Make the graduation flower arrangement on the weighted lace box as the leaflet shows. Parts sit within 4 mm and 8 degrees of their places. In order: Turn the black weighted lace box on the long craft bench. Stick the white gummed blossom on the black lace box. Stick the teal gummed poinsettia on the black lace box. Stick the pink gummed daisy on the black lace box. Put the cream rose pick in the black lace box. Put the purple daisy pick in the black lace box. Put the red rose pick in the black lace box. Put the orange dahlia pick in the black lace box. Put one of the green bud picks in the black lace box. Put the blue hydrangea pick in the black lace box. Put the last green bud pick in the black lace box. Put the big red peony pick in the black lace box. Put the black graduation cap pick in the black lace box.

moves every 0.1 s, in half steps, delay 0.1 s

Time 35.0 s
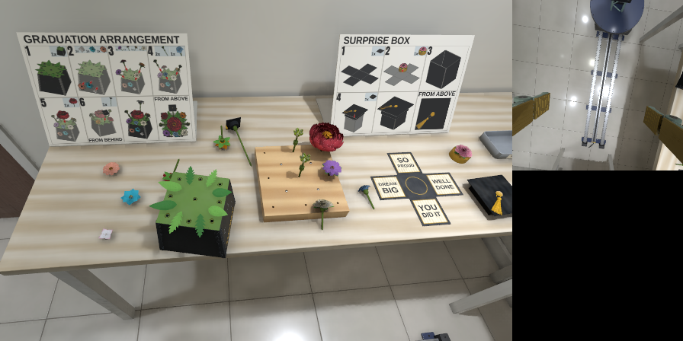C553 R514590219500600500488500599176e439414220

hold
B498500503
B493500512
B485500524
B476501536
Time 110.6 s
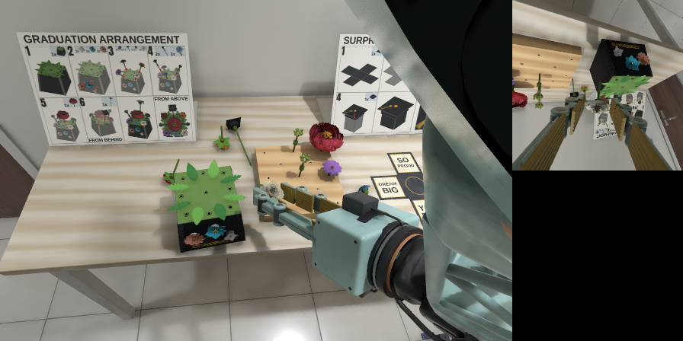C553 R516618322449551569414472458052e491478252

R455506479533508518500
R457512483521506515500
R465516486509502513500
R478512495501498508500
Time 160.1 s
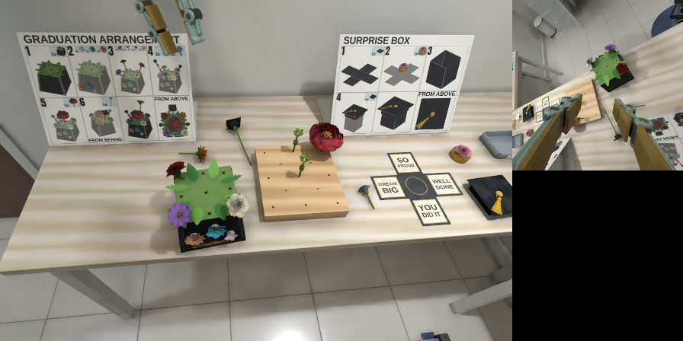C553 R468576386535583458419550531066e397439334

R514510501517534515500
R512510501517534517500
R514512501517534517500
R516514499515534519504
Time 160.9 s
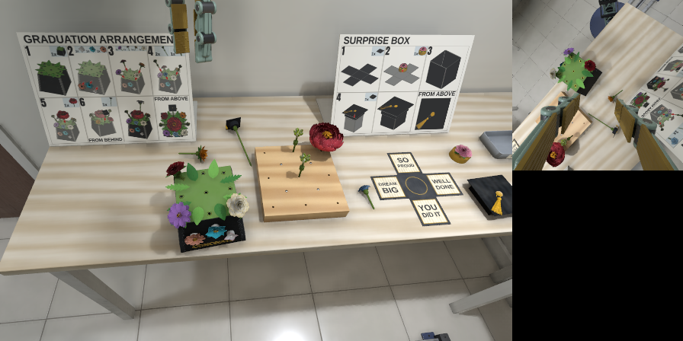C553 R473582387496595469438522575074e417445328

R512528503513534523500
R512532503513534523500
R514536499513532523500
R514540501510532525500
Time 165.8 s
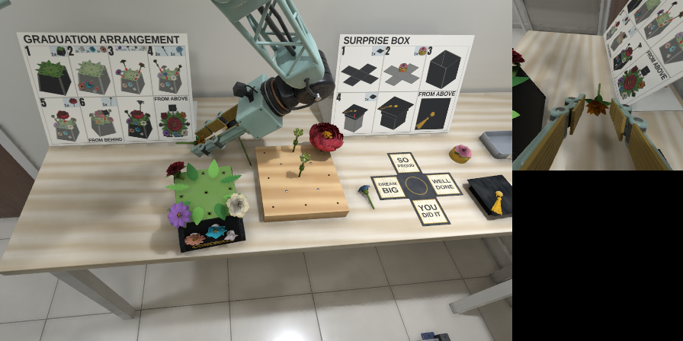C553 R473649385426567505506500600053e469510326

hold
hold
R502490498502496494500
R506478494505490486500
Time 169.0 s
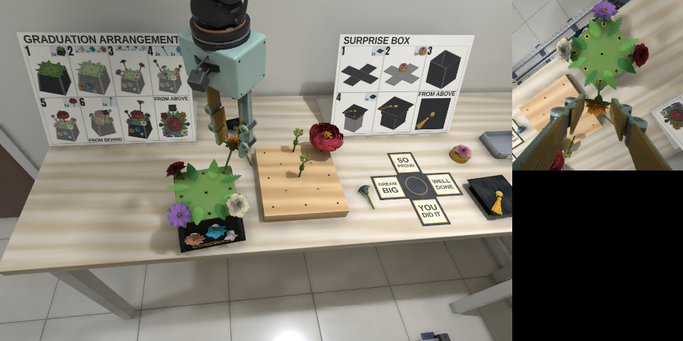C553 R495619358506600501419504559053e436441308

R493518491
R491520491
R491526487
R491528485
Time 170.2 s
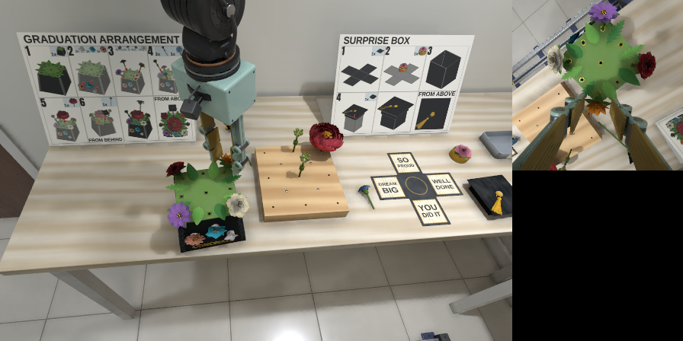C553 R492629354507600501419505559053e439444310

hold
R500502498500500502500
hold
R500496500
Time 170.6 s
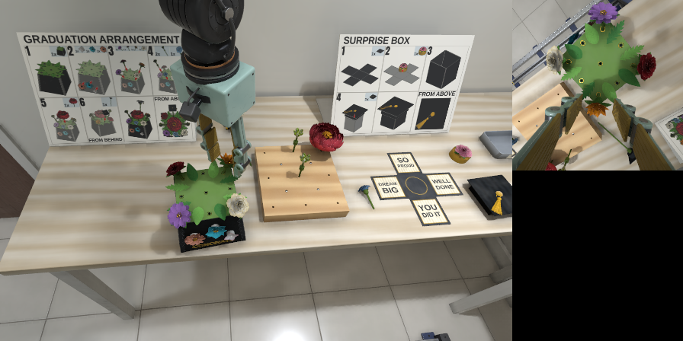C553 R491629353507600502419504559067e439445309

R498480500
R498458500
R506438500504498498500
R518432503508496499492
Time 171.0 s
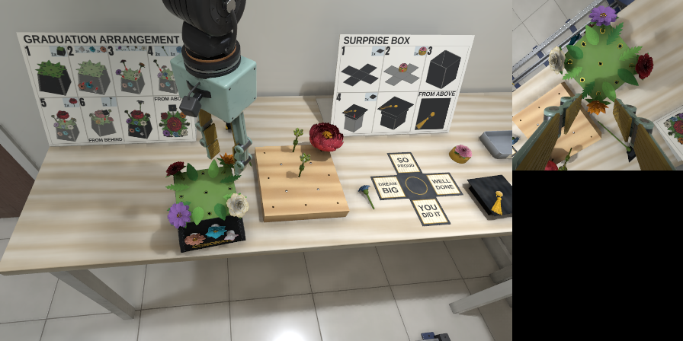C553 R491625353506600502419504559067e437442308

R548446503514492499500
R580460505518488499487
R604478509520488497500
R610490511520488495496
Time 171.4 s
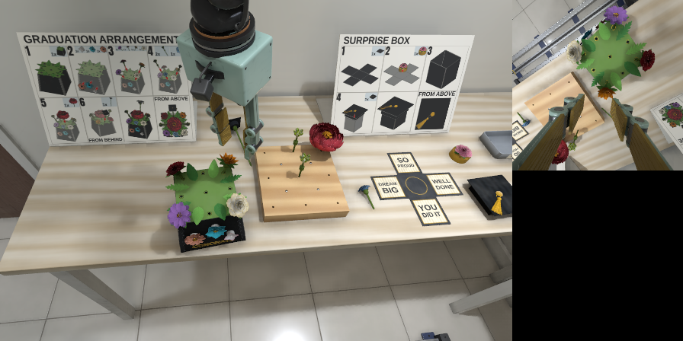C553 R500613354508599511416501555054e437436299

R610506509521488491500
R612522505519488489500
R604534511517488489500
R591542518515488489500
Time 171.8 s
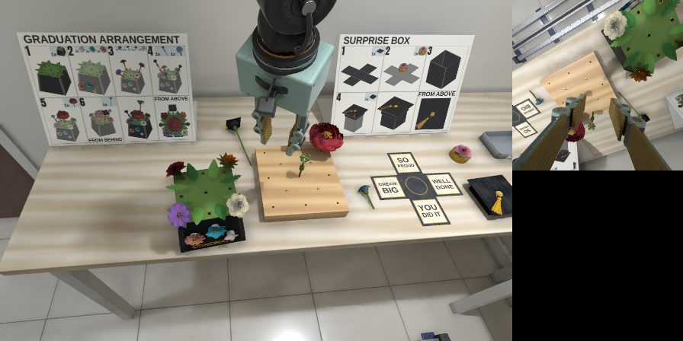C553 R522614356510597523412498547050e449442293

R567540520513490489500
R543532517509492491500
R519520511
R506508506504500496500
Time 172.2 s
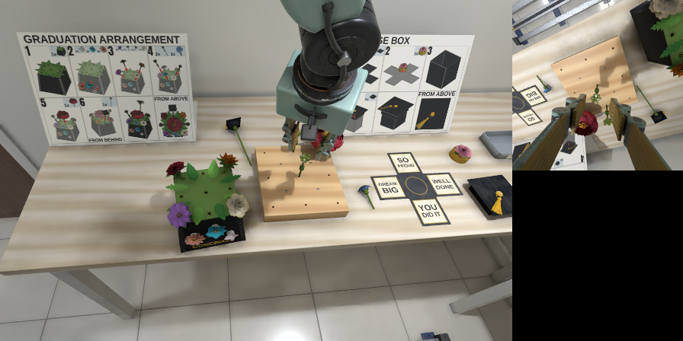C553 R537621359512594531408499540050e459453293

hold
hold
R503524510
R505548518
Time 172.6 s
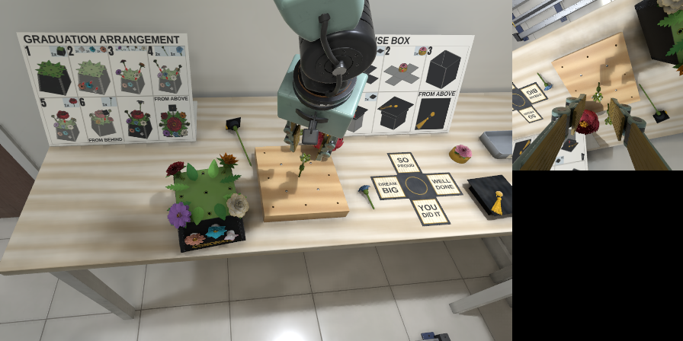C553 R538622359513594532408499540050e460453293

R507560520
R505550518
R503540512
R505534512500500498500
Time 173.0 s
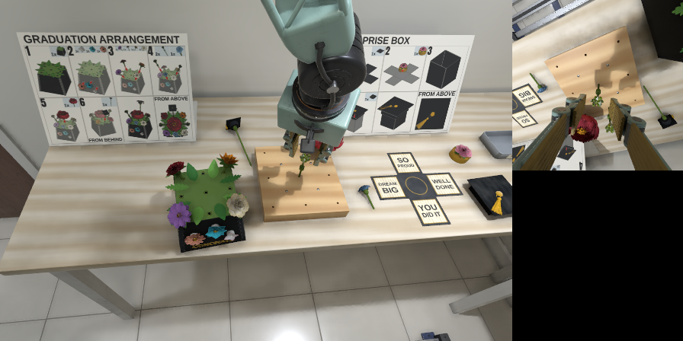C553 R539632363513594532408499539050e464461297

R506520506
hold
hold
R500500500500500500460
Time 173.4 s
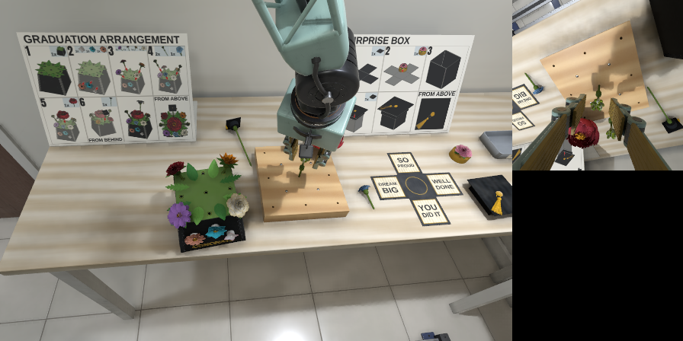C553 R540637365513594532408500539050e465465299

hold
hold
hold
hold
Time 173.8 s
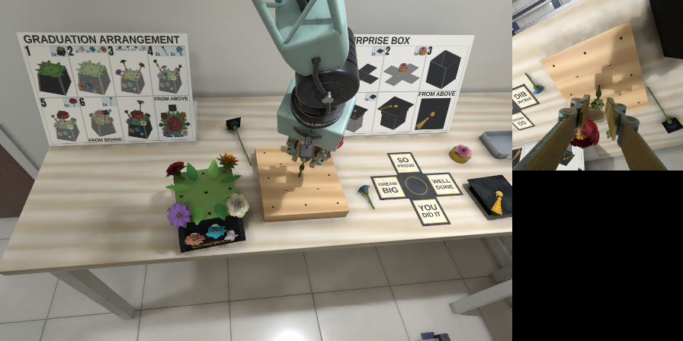C553 R540637365513594532408500539027e465465299

hold
R498496500
R498480500
R496462498
R498448496500500500500
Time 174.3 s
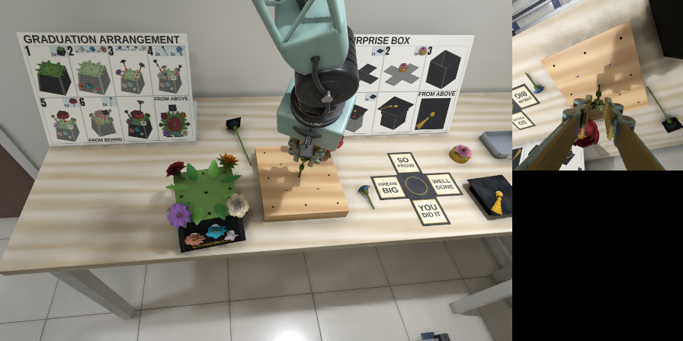C553 R539636365514594532408500539025e465464298

R500446494
R502456496
R500466498
R500484502
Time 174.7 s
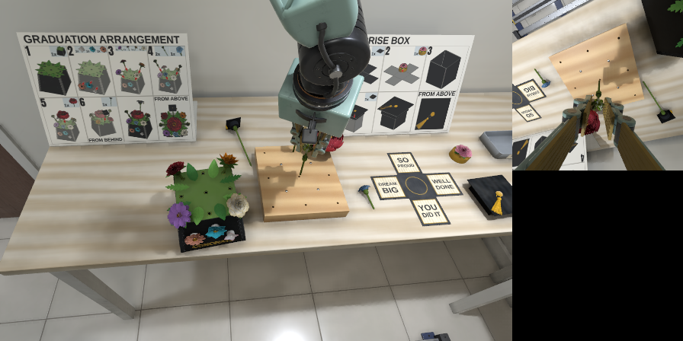C553 R539625364514594532408500540025e461457296

hold
hold
hold
R492482493502498504500
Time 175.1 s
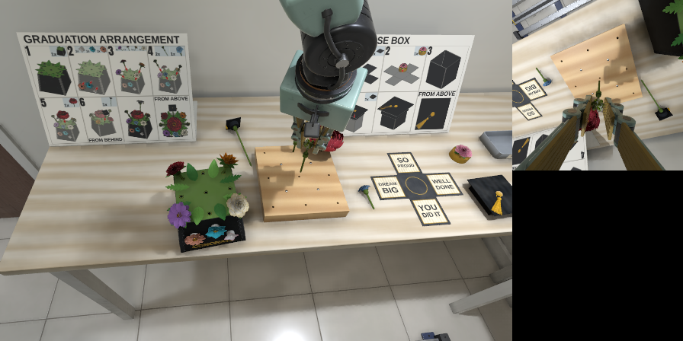C553 R539623364513594532408500539025e460456295

R483464487501496508500
R468442476499496514500
R454436467499494518500
R441436456496494524500
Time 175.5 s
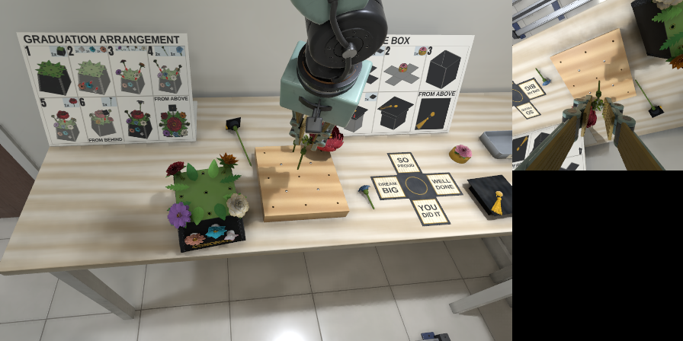C553 R536616361509594533408496538025e458451292

R433442448496492528500
R427458445494492532500
R424476443492490536500
R425496449490490535500
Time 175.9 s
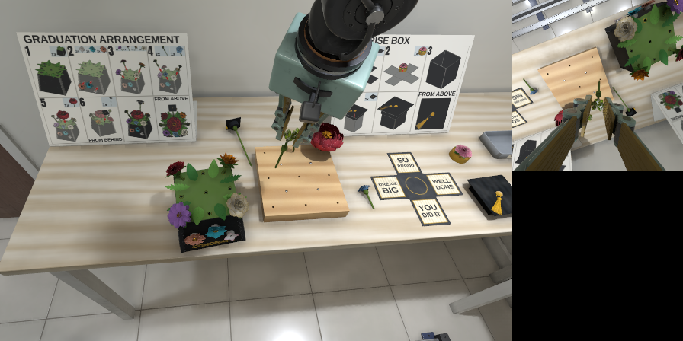C553 R523605352494595531408483535025e454442284

R436514460490492533500
R456522471492494528500
R473518480495494520500
R489510491497496512500
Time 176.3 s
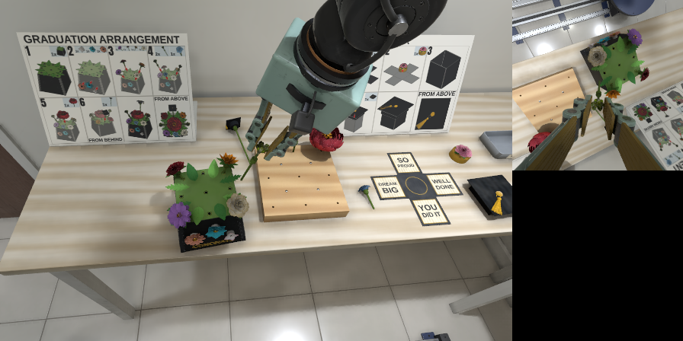C553 R510605343474593526411467532025e457444282

hold
hold
hold
R494506498
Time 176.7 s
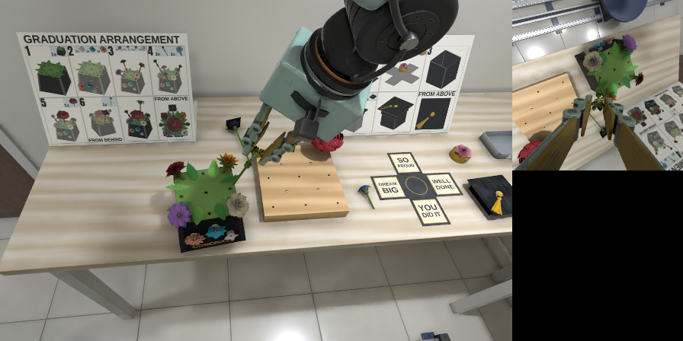C553 R509607342469592524413462530025e459446283

R490514495
R490518495
R492516495
R492516497
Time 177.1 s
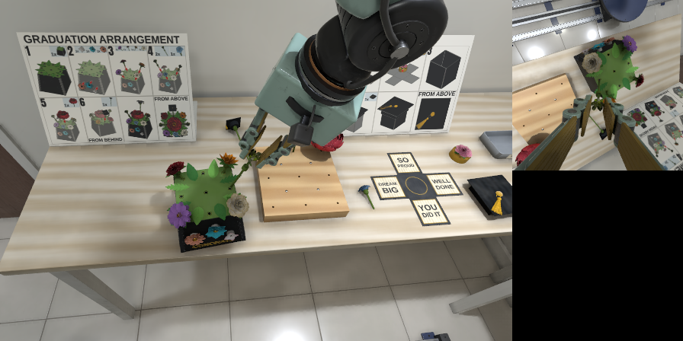C553 R507609341469592524412462530025e459447283

R490518499
R488524499
R486528497
R486528495
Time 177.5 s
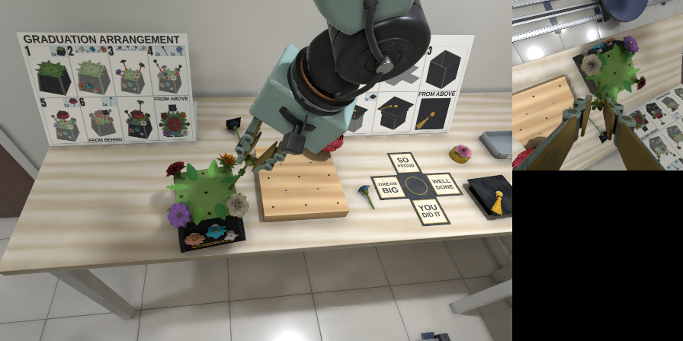C553 R505613341469592524412463530025e460448284

R486524495
R492514497
hold
hold
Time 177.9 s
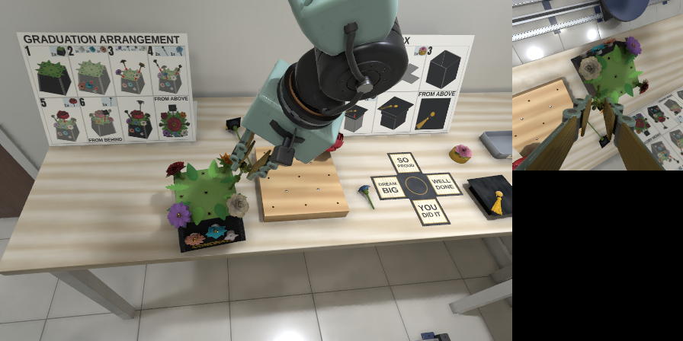C553 R503617340469592524412463530025e461449284

R498504500498500500514
hold
hold
hold
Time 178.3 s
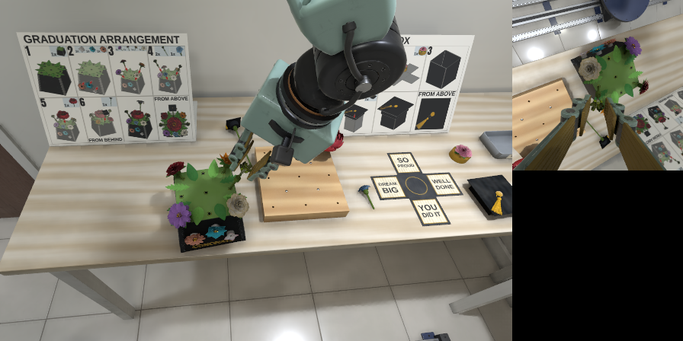C553 R503618340469592524412463531035e461449285

R502496498
R506480494
R513460489
R517446481
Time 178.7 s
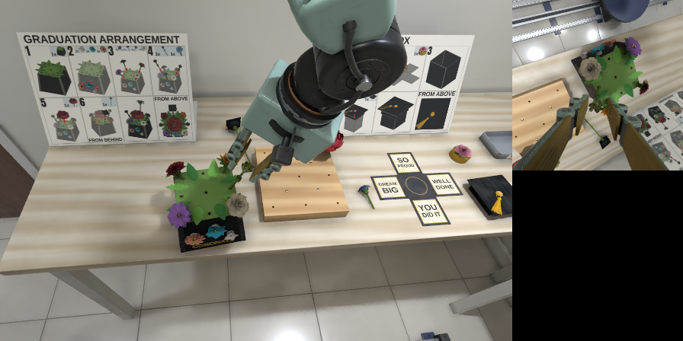C553 R503617340470592524412463531039e460449284

R520448471
R515468447
R511492429
R506506434
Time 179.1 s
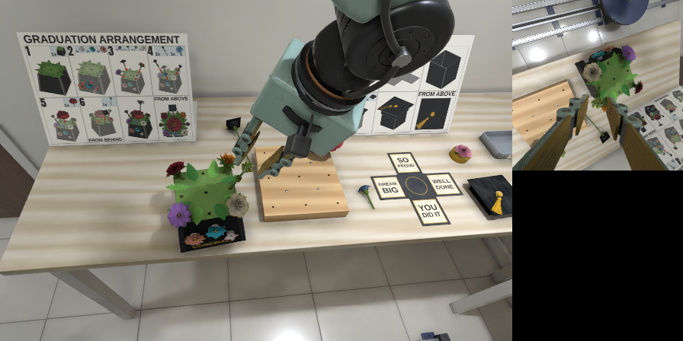C553 R507607333470592524412464531039e458443278

R503510454
R499506480
hold
R500500500
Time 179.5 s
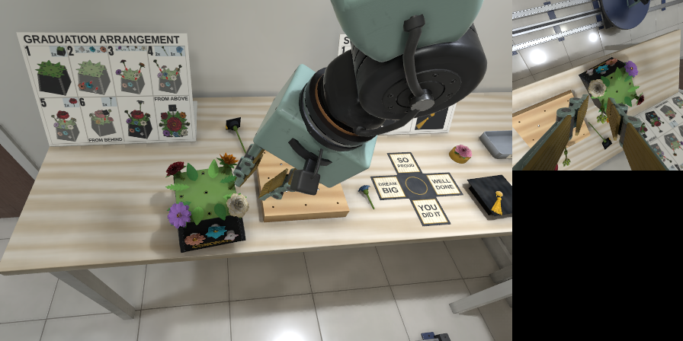C553 R507608323470592525412463531039e460442272

hold
hold
B505495500
B514486500
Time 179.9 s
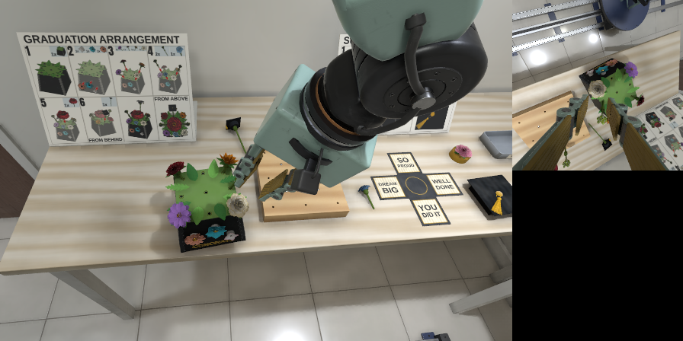C553 R507608323469592524412463531039e460442273

B525475499
B534466499
B541460499
B544456499
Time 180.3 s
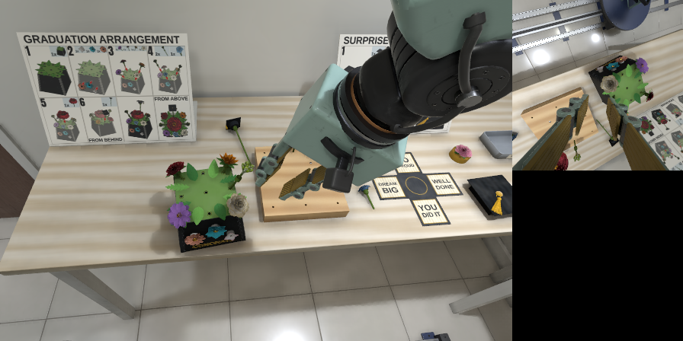C553 R520608324470592524412464531039e472442274

B545455499
B544457499
B539462499
B531469499
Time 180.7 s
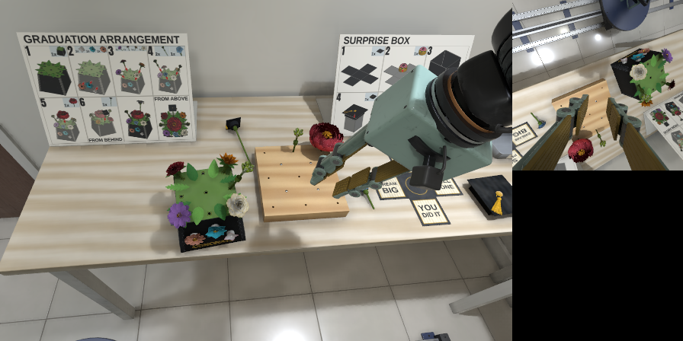C553 R546608326470592524412463531039e498442276

B522478499
B512488500
R498500500500500500500
hold
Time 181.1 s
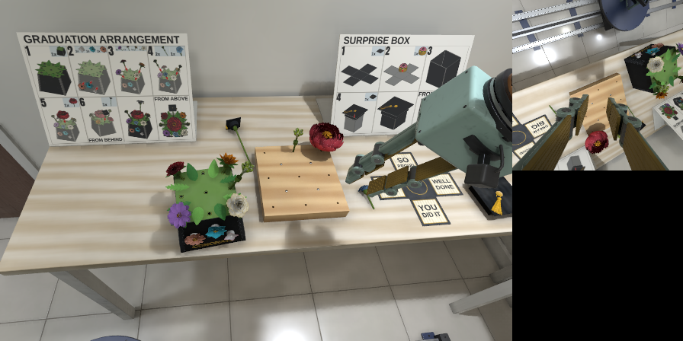C553 R560609328469592524413462531039e512442277

hold
hold
hold
R504496506496494498505
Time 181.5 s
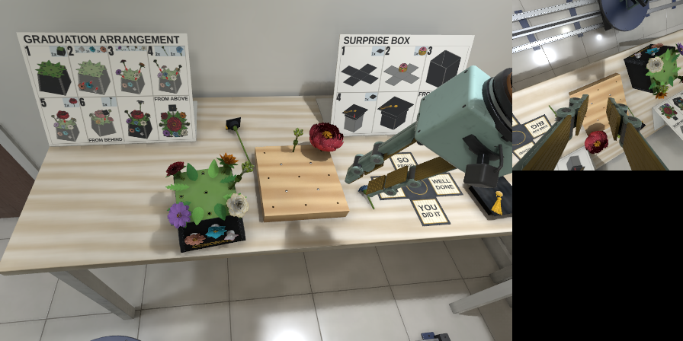C553 R559608328469592524413463531039e512443277

R507494516490486495506
R514500531484476493500
R519510543481470491508
R525520554479468489500
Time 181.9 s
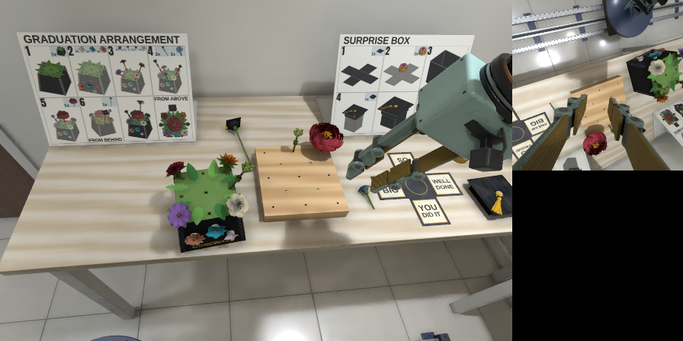C553 R561608331470594516409466525045e511444282

R524530564477468486504
R528544568477470486500
R530554568475470484505
R533562570475470484500
